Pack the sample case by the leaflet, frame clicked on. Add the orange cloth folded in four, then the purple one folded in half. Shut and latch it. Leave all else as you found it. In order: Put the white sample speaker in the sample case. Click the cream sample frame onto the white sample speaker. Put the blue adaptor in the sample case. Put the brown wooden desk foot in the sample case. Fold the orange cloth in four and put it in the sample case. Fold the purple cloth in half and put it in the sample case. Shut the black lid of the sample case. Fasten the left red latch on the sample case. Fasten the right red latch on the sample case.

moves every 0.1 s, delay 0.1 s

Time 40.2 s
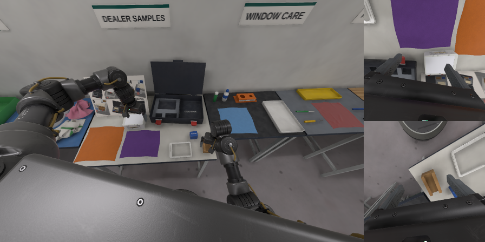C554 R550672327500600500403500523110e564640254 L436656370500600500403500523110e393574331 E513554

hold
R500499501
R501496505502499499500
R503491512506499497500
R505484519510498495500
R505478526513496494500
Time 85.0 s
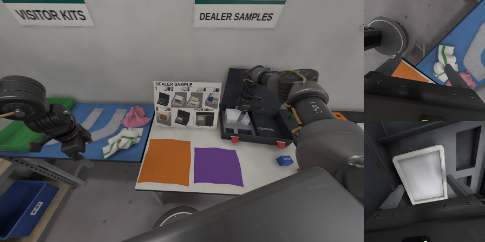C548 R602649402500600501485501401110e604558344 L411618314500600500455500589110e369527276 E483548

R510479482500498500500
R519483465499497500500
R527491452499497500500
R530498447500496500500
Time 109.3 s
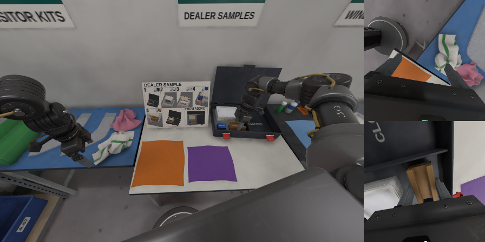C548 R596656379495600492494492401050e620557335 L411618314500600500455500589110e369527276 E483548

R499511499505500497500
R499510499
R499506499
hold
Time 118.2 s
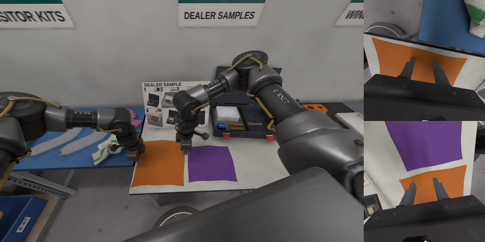C548 R507646330500600500500500400044e555553352 L450658328500600500500500600045e404555307 E483548

R493533496
R499524499
R500511499
hold
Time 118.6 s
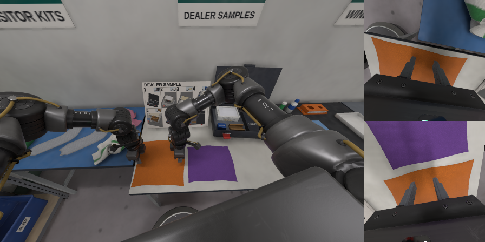C548 R503658328500600499500499400044e552561350 L450658328500600500500500600045e404555306 E483548

hold
hold
R501500501
hold
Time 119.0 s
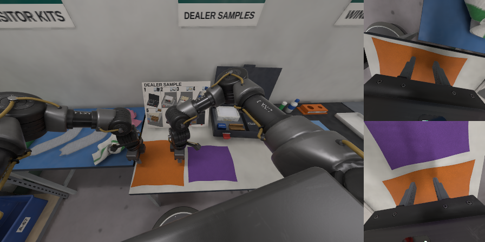C548 R503658328500600500500500400044e552561351 L450658328500600500500500600045e404555306 E483548

R500503500 L500503500
R500510500 L500510500
R500513500 L500514500
R500512500 L499512500
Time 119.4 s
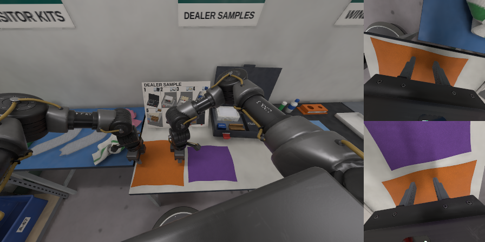C548 R503661329500600500500500400044e552564350 L450661328500600500500500600045e404558307 E483548

R500510499 L500509500
R500508499 L500508499
R499505500 L500506499
hold
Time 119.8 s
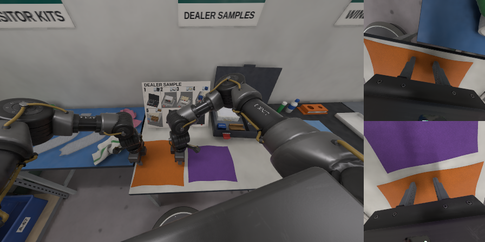C548 R503665328500600500500500400044e552567350 L450665328500600500500500600045e405560307 E483548

R500501500
R500501500500500500490 L500502500500500500490
R500501500500500500490 L500502500500500500490
R500501500500500500490 L500502500500500500490
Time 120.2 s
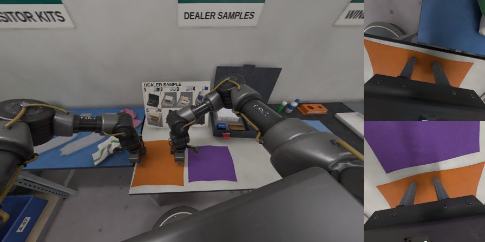C548 R503665329500600500500500400044e552567350 L450665328500600500500500600035e405560307 E483548

R500501500500500500490 L500502500500500500490
R500501500500500500490 L500502500500500500490
R501501500500500500490 L499502500500500500490
R501501500500500500490 L499502499500500500490
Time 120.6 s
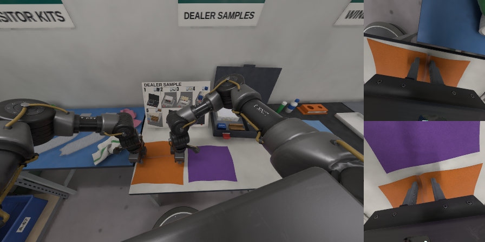C548 R503665329500600500500500400024e552567350 L450665328500600500500500600019e405560307 E483548

R500501500500500500490 L500502499500500500492
R500501500500500500490 L500502500500500500492
R500501500500500500490
R501501501500500500493
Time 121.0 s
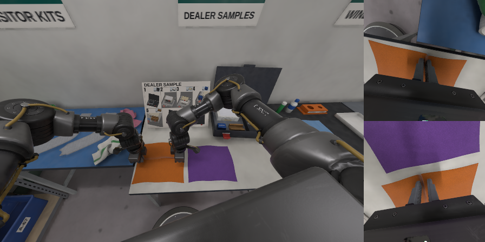C548 R503665328500600500500500400013e552567350 L450665328500600501500499600007e405560307 E483548

R500501501500500500493
R500501500
hold
hold
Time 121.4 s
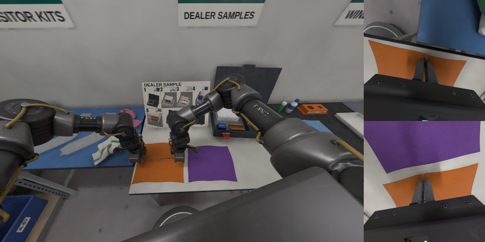C548 R503665329500600500500500400004e552567350 L450665328499600501500499600007e405560307 E483548

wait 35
R500499500 L500501499
R500491500 L500493500
R500482501500500500495e500484502 L499483501499500500495
R500475503e502477503 L499475503
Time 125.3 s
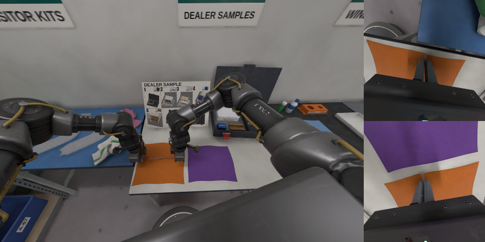C548 R503661328500600500500500400003e552564350 L450662328500600500500500600005e404558306 E483548

R500471506 L500471505
R501469510 L501468510e499474501
R501467514 L500467514e502472501
R500467515 L500467515500500500500
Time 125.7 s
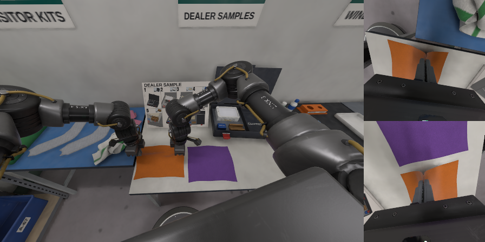C548 R503649333499600500500500400002e555553351 L450649332500600500500500600002e404548307 E483548

R500466515 L501466515
R500466515e507470499 L500466515
R500467515e505464497 L500467515
R500470513e504467496 L500470513
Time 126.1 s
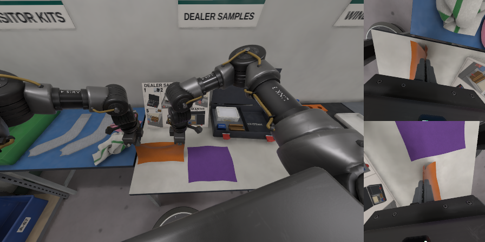C548 R503634339499600500500500400002e558539351 L450634339500600500500500600002e406538306 E483548

R500474512e503475496 L500475511
R500486507e503488498 L500486507
R500496502 L500495502
hold
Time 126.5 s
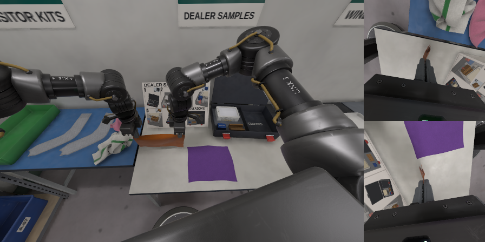C548 R503627342500600500500500400002e559533350 L450627342500600500500500600002e407533306 E483548

hold
hold
hold
R500500500
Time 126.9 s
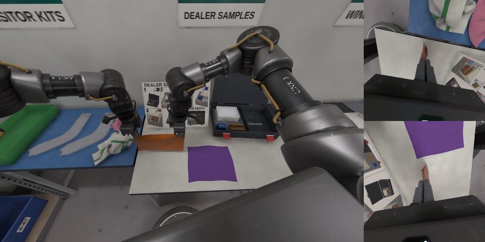C548 R503627342500600500500500400002e559533350 L450627342500600500500500600002e407533306 E483548

hold
hold
hold
hold
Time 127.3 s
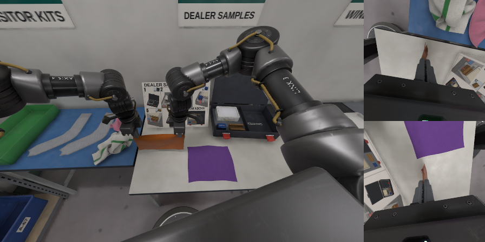C548 R503627342500600500500500400002e559533350 L450627341500600500500500600002e407533306 E483548

hold
hold
hold
hold
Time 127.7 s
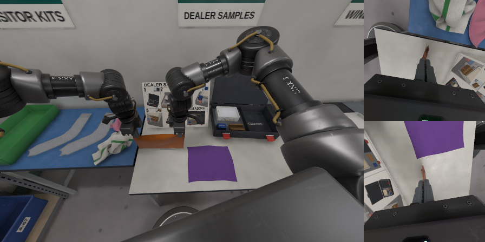C548 R503627342500600500500500400002e559533350 L450627341500600500500500600002e407533306 E483548

R500509490 L500509490
R500519480 L500519480
R500524475 L500524475
R500524475 L499524475e490512498
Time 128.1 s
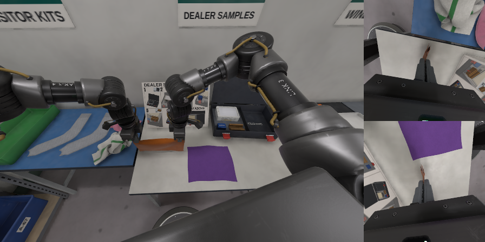C548 R503633336500600500500500400002e556538350 L450634335500600500500500600002e404537305 E483548

R500525474 L500525474
R500525474 L501524474
R500524474 L501525474
R500524474 L500524475
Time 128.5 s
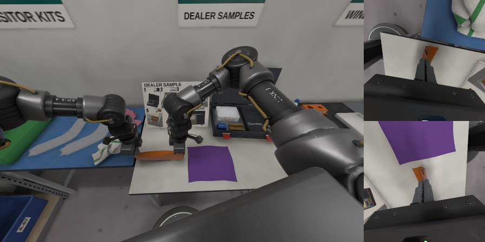C548 R503644325500600500500500400002e550547351 L450645324500600500500500600002e401545305 E483548

R500525475 L500525475
R500524475 L500525474
R501524474e483522495 L500525474
R501524474 L500523475
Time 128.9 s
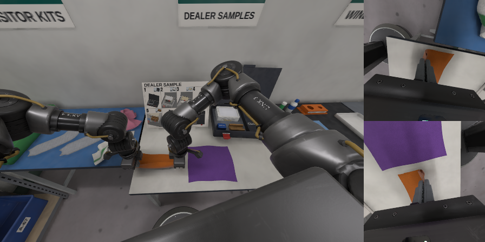C548 R503655314500600500500500400002e543558349 L450656313500600500500500600002e399554304 E483548

R500521477 L500520478
R500517481 L500517480
R500512484 L500513483
R500508487 L500508487
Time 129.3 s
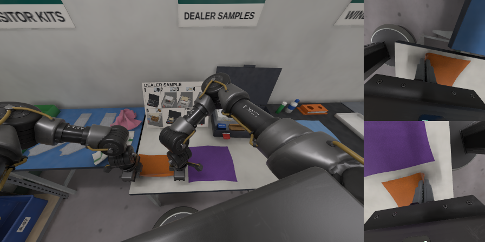C548 R503663305500600500500500400002e538566347 L450663304500600500500500600002e398561303 E483548

R500504493 L501504493e501501501
hold
L500500500
R501500500
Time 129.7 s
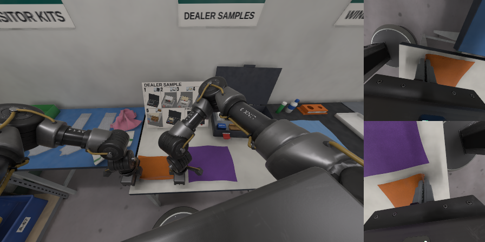C548 R503664303500600500500500400002e537567346 L450664302500600500500500600002e399561304 E483548

hold
hold
hold
R500500500500500500523 L500500500500500500523
hold
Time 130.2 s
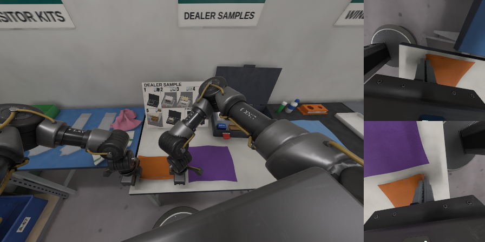C548 R503664303500600500500500400002e537567346 L450664302500600500500500600004e399561304 E483548

hold
hold
hold
hold
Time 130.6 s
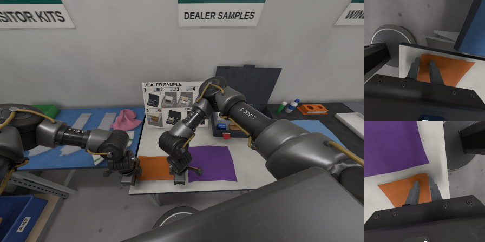C548 R503664303500600500500500400025e537567346 L450664302500600500500500600025e399562303 E483548

R500500494 L501499494
R500499485 L501499485
R500492480 L500493480
R500481482 L499481482
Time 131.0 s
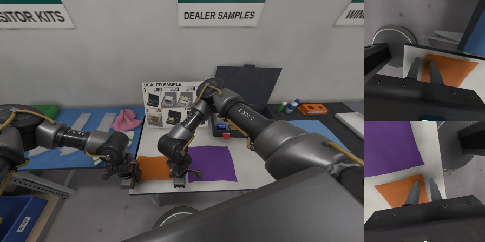C548 R503662298499600500500500400025e533568344 L450663297500600500500500600025e398562303 E483548

R501475491500497500500 L498474487500504500500
R504476501499493501500 L497476491500511499500
R506481512499488501500 L495482494499520499500
R507488521499482502500e527483510 L493488495499530499500
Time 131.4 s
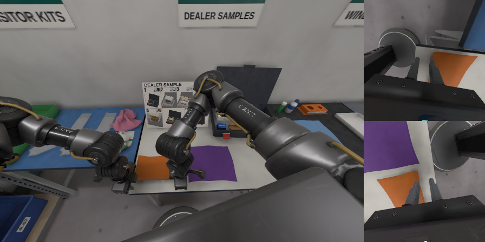C548 R505653298498600500510500400025e534559346 L448653293501600500516500599025e396554303 E483548

R505494525499479503500 L494494495499535499500
R502497526500479503500 L497497495499536499500e495495497
R499498524500480503519 L501498496499537499519e499497501
R496499520499482502500 L504499496499537499500e504498503
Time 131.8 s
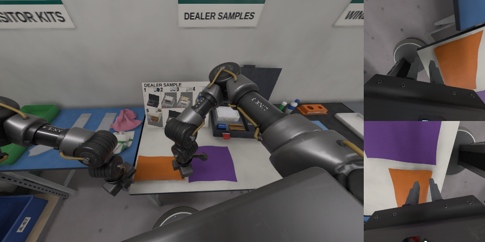C548 R506651309495600498540500408027e547556350 L447652291502600498564500577028e393552301 E483548

R493500518499484502500 L507500496498537499500
R490501518499484502500 L509501496498537499500
R488501517499484502500 L511502496498537499500
R487501516499484502500 L512502496499537499500
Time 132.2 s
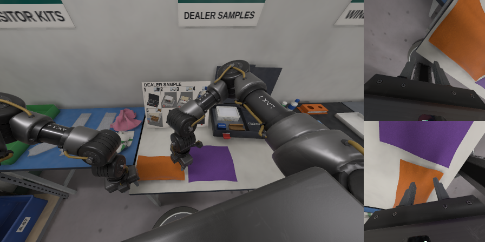C548 R502651316493600494561500420044e552555351 L451651289501600494595501532044e398552304 E483548

R487501516499485502500 L512501497499537500500
R488502515499485501500e502500500 L511501497498537500500e522498510
R488502514499485501500e495497499 L511501498498537500500
R488501514499486501500 L511501498499537501500
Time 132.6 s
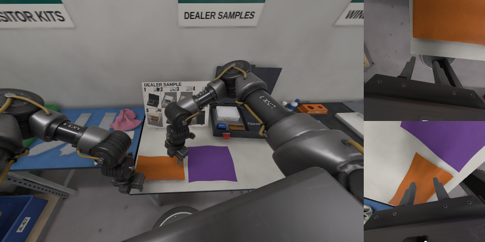C548 R496652323493599491577500436044e551555351 L455652288498600492597500477044e406552308 E483548

R487501514499487501500 L511502498499537501500
R488501513498487501500 L511502499499536501500
R487502512498486501500 L512501501498536501500
R486502510499486502500 L513502503498537501500
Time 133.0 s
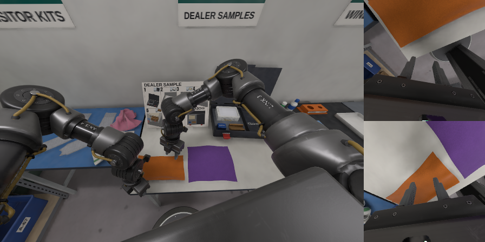C548 R491652329494599487588499453044e548554350 L460653288492599493571501429044e417553311 E483548

R486503508499487502500 L513503505499537501500
R486504506499488501500 L512504507499537501500
R488504504499490500500 L510503508500537501500
R491503502499492500500 L508502508501537502500e523495504
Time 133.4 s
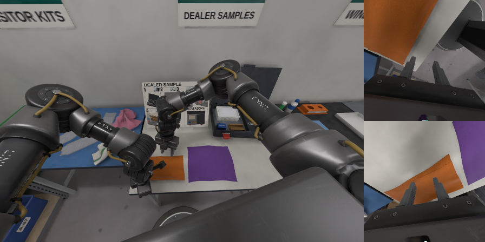C548 R485654331495599484595500470044e542555349 L465654290487599498522500403044e427554313 E483548

R493502501500493500500 L507502507501537502500e521495503
R494502500500494501500 L507502507501536501500
R494502500499494501500 L506503507501536501500
R494502500499494500500 L506503508501537502500
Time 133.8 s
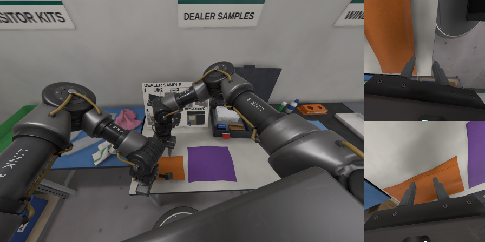C548 R482656332496598482598501480044e538555348 L468656294486599506468502405044e434554314 E483548

R494502500499494500500 L507502509501537502500
R494503499500494500500 L508502509501537501500
R494503499500494500500 L508503509501537501500e503498501
R493502499499494500500 L507503509501537501500
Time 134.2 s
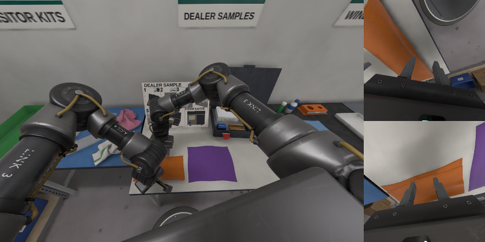C548 R480656332498598481599500489044e534555346 L471657298490598515423502436044e437553314 E483548

R493502499499494500500 L508503510502537501500
R493503499499494500500 L508503510502536502500
R494503498499495500500 L508503508501532502500
R495502499500496500500 L506502507500526501500
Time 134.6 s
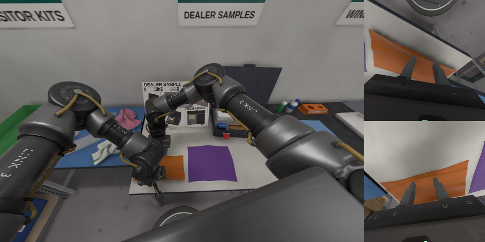C548 R477657331499598479600500497044e530556345 L475657302497598520401500484044e436554314 E483548

R497501499500497500500 L504501505500518500500
hold
R500500500 L501500501
L501500500
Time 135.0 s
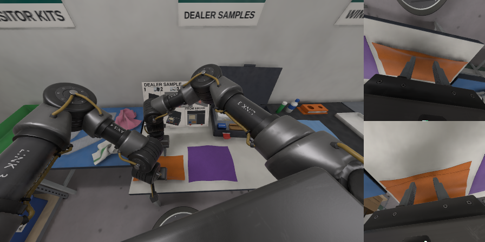C548 R476657331500598479600500500044e529556344 L476658303500598521400500500044e433554314 E483548

hold
hold
hold
R500507499 L500506502
R500513498 L500513503
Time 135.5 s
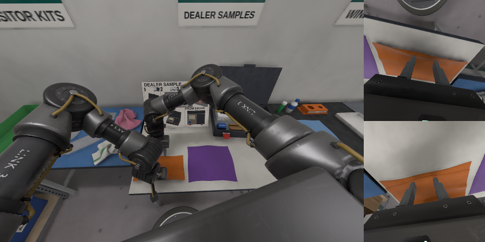C548 R476657331500598479600500500044e528557344 L476658303500598521400500500044e433555314 E483548

R500513498 L499514503
R500511499 L499511502
R500509499 L500509501
R500507499 L501507500
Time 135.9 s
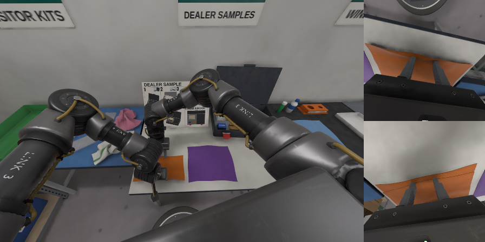C548 R476663330500598479600500500044e528561343 L476663304500598520400500499044e432560313 E483548

R500504500 L501504500
hold
hold
R500501500500500500490 L500504500500500500490
R500501500500500500490 L500504500500500500490
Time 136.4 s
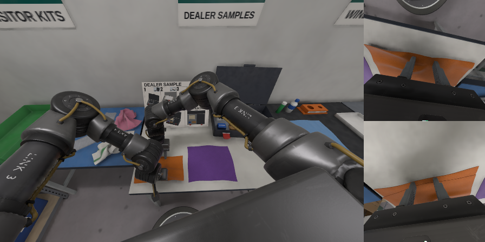C548 R476664330500598479600500500044e527561343 L476664305500598521400500500044e432560314 E483548

R500501501500500500490 L500504500500500500490
R500501501500500500490 L500504500500500500490
R500501500500500500490 L500504500500500500490
R500501500500500500490 L500504500500500499490
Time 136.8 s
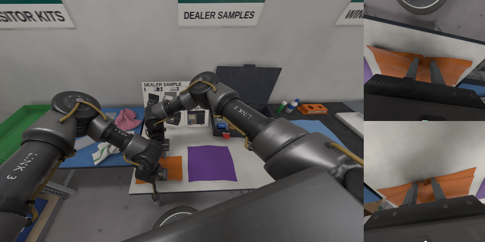C548 R476664330500598479600500500032e527561344 L476664305499598521400499500026e433560314 E483548

R500501501500500500490 L500504500500500499490
R500501501500500500490 L500504500500500500491
R500501501500500500492 L500504500500500500491
R500501501500500501493 L500504500499500500494
